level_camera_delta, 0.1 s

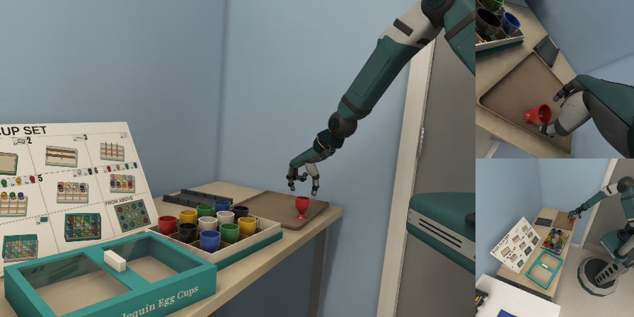R 211 261 1090, 13 98 16, -78 0 62, 36, tips 15 12 124, 15 81 126, 7 44 74. Base. Camera 354, 1 16 99, 100 -6 0

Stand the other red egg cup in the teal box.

R505500506501501500499t500500500i500501499m500500499 B500500500
